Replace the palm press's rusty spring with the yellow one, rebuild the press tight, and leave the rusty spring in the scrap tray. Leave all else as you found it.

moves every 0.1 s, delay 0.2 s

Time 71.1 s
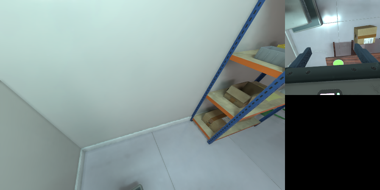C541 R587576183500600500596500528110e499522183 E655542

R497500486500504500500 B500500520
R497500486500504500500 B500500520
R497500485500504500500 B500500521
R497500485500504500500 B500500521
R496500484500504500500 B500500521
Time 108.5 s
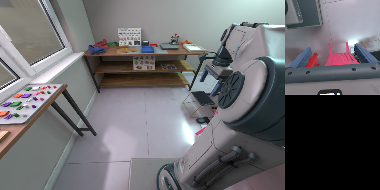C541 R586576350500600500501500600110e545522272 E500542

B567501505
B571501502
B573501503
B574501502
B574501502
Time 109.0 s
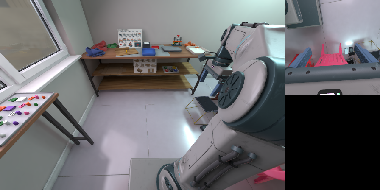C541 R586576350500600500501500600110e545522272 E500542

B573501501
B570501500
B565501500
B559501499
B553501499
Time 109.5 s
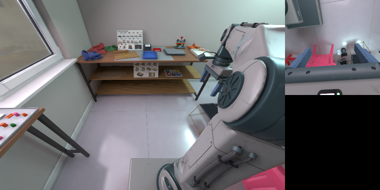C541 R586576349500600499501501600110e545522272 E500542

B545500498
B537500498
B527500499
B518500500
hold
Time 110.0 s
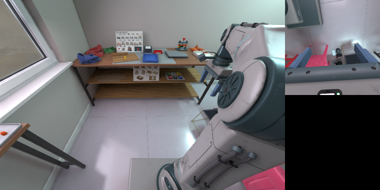C541 R586576349500600499501501600110e545522272 E500542

hold
hold
hold
hold
R500499500
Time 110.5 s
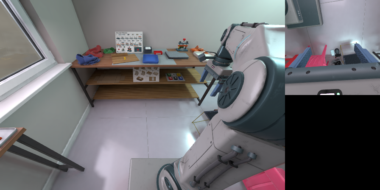C541 R586576350500600500501500600110e545522272 E500542

R500496500e500496500
R500491500e500491500
R500485500e500485500
R500481500e500481500
R500476500e500478500
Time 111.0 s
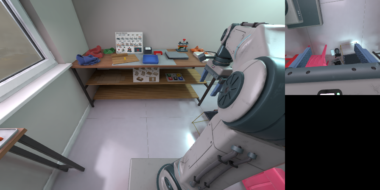C541 R586576349500600500501500600110e545522272 E500542

R500472500e500477500
R500473500e500477500
R500477500e500477500
R500478500e500477500
R500477500e500477500
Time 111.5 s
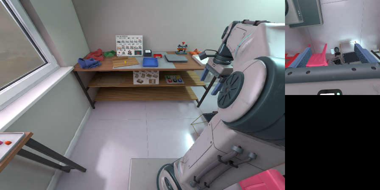C541 R586574350500600500501500600110e545523272 E500542

R500476500e500477500
R500478500e500477500
R500478500e500477500
R500477500e500477500
R500476500e500477500
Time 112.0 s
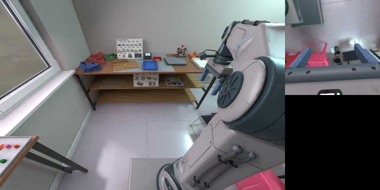C541 R586575350500600500501500600110e545523272 E500542

R500477500e500477500
R500479500e500477500
R500477500e500477500
R500477500e500477500
R500476500e500477500
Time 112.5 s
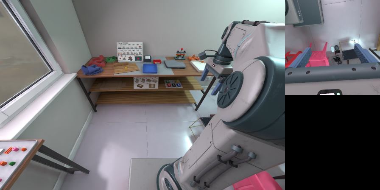C541 R586575350500600500501500600110e545523272 E500542

R500477500e500477500
R500478500e500477500
R500478500e500477500
R500478500e500477500
R500479500e500477500
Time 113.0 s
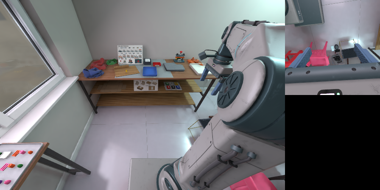C541 R586575350500600500501500600110e545523272 E500542

R500484500e500477499
R500489500
R501494500e500492500
hold
hold
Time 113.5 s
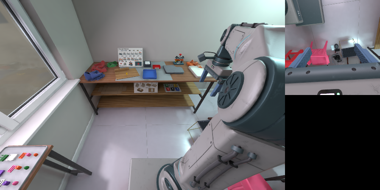C541 R585576350500600500501500600110e545522272 E500542

hold
hold
B501500498
B506500489
B515500474
R501500501 B525499457
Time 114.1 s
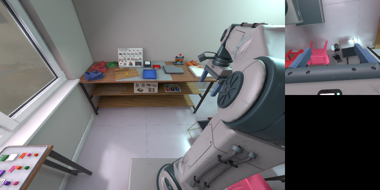C541 R586577350500600500501500600110e545522272 E500542

B534498442
B540498432
R501500500 B543497427
B544497425
B543497426
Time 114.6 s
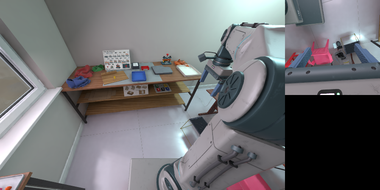C541 R586576349500600500501500600110e545522272 E500542

B540497434
B534498443
B526499457
B516499474
R499499499 B508500489
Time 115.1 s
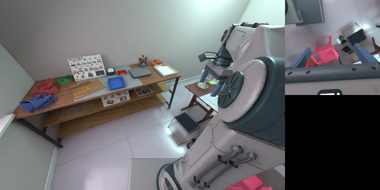C542 R586577349500600499501501600110e545522271 E500542

R498499499 B506500499
B512500502
B523500501
B533500501
B542500501
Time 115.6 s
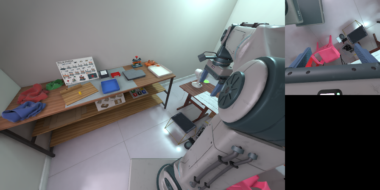C541 R586576350500600500502500600110e545522272 E500542

B549500501
B556500500
B562500500
B567500501
B571500501
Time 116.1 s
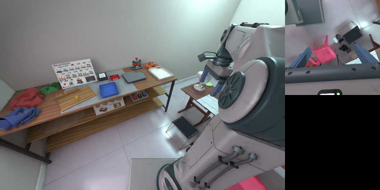C541 R586576349500600500501500600110e545522272 E500542

B574500501
B575500501
B575500501
B573500501
B571500501
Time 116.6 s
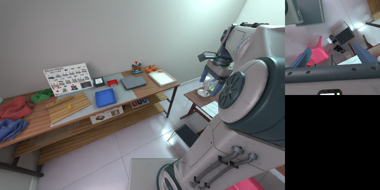C541 R586576349500600500501500600110e545522271 E500542

B567500501
B562500501
B556500500
B550500500
B542500500
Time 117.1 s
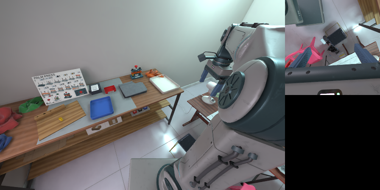C542 R586576349500600499501501600110e545522271 E500542

B533500500
B524500500
B514500500
B507500502
B509500509
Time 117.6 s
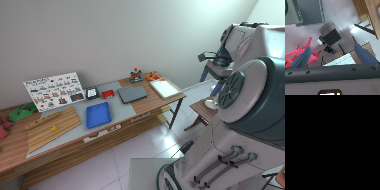C541 R586576349500600499501501600110e545522271 E500542

B520500521
B534501536
B547502549
R499501502 B556503560
B563504566
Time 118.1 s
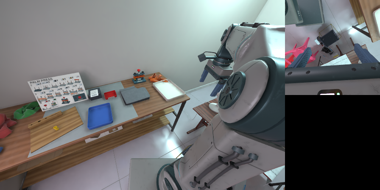C541 R586576349500600500501500600110e545522272 E500542

B567504570
R499500501 B568504570
B566504568
B561504565
B554503557
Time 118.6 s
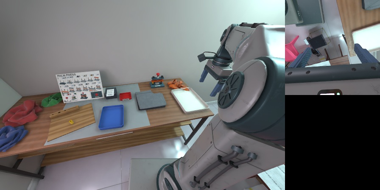C541 R585577350500600500501500600110e545522272 E500542

B544502545
R500499498 B532501531
R501499498 B518501518
R501499497
hold
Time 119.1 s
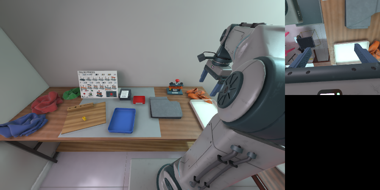C542 R585577350500600499501501600110e545522271 E500542

hold
hold
hold
hold
hold
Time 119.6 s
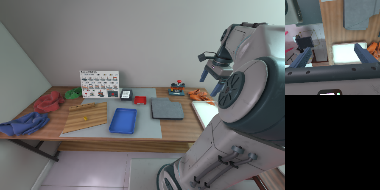C541 R586576349500600500501500600110e545522272 E500542

B508500500
B523500500
B539500499
B551500497
B555500496
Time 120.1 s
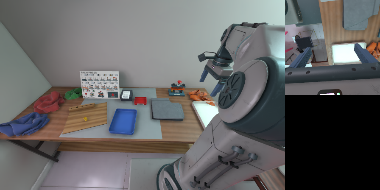C541 R586576350500600500501500600110e545522273 E500542

B553500497
B542500498
B527500498
hold
hold
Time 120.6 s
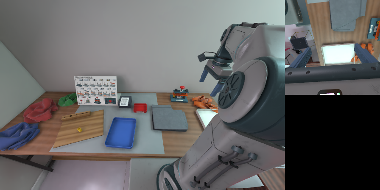C542 R585577349500600499501501600110e545522271 E500542

hold
hold
hold
hold
hold
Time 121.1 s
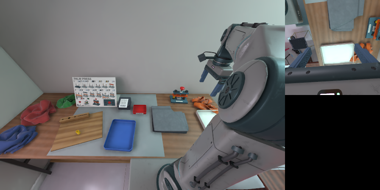C541 R586576349500600500501500600110e545522272 E500542

hold
hold
hold
R501508510500500498460
R501516522500500495500
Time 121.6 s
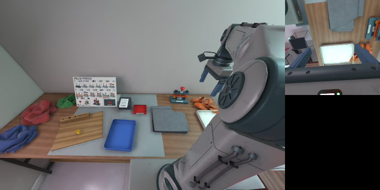C541 R586576349500600500501500600110e545522272 E500542

R502524535499501493500
R503528542500501491500
R504531544500500491500
R503531544500500491500
R503530544500501490500
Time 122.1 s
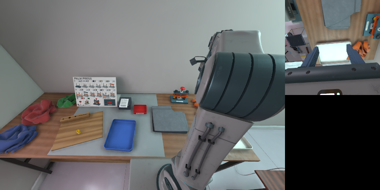C541 R586585362509600499502501600070e539524285 E500542

R503530545500501490500
R503529545500500490500
R502528545500500490500
R502528545501500490500
R501529546501500491500
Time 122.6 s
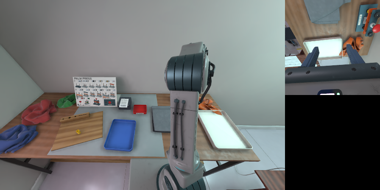C541 R588601384525597498503501600070e531533309 E500542

R502530545500500491500
R503531545500501490500
R504532544500501490500
R503532545501500491500
R504531545501500491500
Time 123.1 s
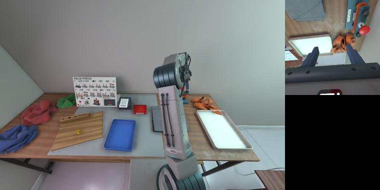C541 R589615407540591497504501600070e526550330 E500542

R504530544500500491500
R504531540500500491500
R505535536500500493500
R508541528501500496500
R511545520
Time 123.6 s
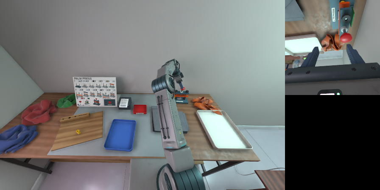C541 R591632429554584496505501600070e529574348 E500542

R510538513
R506526508
R503512504
hold
hold
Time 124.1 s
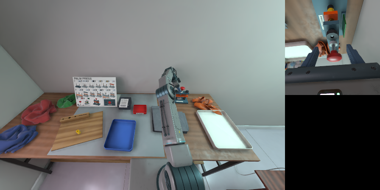C541 R594650438557582497506500600070e536593356 E500542

R500500500
R501501500500500500486
R504504500
R507508500
R511513500
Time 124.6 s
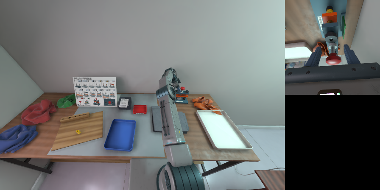C541 R595652439557582497505500600056e537594356 E500542

R513516499
R515518499
R515518499
R512515500
R507510500
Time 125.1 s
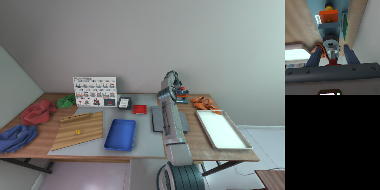C541 R601659439557582497506500600056e540598357 E500542

R503504500
hold
hold
hold
R499500500500500499460
R500500500500500500460
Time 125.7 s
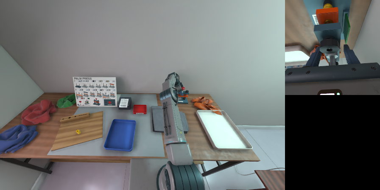C541 R604663439557582497505500600056e543601358 E500542

R500500500500500500460
R500500501500500500490
R500500501500500500490
R500500501500500500490
hold
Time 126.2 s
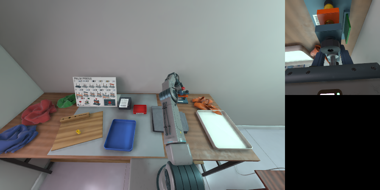C541 R604663438557582497506500600036e542601358 E500542

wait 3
R500499501
R500498500
R500496500
R500494500
R500492500
R500490500
R500488500
R500487501
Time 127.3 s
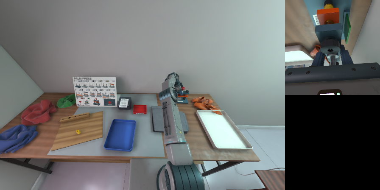C542 R604663438557582497506500600036e542600357 E500542

R500486500
R500485500
hold
hold
hold
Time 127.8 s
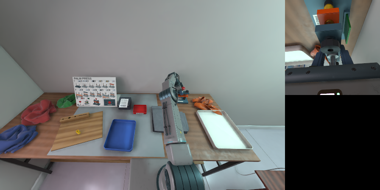C542 R604663438557582496506501600036e542600357 E500542

hold
hold
hold
hold
hold
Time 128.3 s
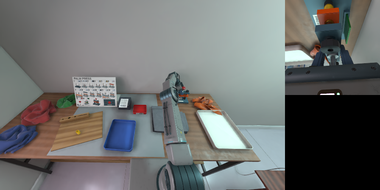C542 R604662438557582496506501600036e543600357 E500542

R497485498
R497482497
R497479496
R497477496
R496469496
R496469496
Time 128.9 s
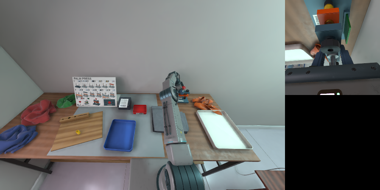C542 R604660437557582496506501600036e542598356 E500542

R496470496
R497477495
R498478496
R497476496501500498500
R497476496
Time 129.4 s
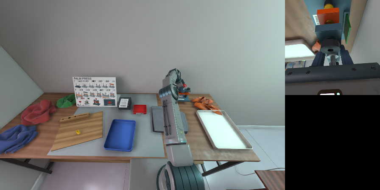C542 R604653436557582496506501600036e540593355 E500542

R497478497
R498480497
R499482498
hold
R497487498
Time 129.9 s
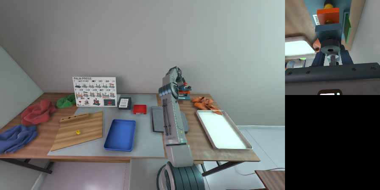C542 R603648435557582496506501600036e540589354 E500542

hold
hold
hold
hold
R497487498
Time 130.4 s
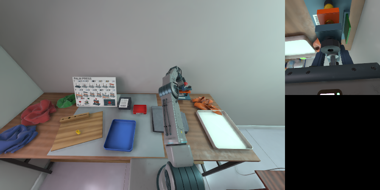C542 R604647435557582496506501600036e540589354 E500542

R497485497
R497485496
hold
R497487497
hold
